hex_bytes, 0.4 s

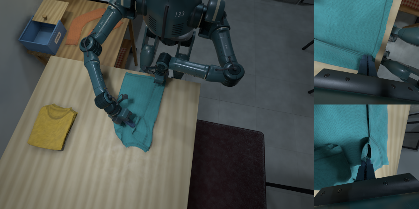R -99 854 186, 54 76 -35, 77 -62 -15, 3. L 36 858 449, -10 99 2, 19 0 98, 2. Base. Camera 884, 4 94 33, 100 -4 0

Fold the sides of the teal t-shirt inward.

7F68237F0800800800FFF800800800800800800FFF800800800
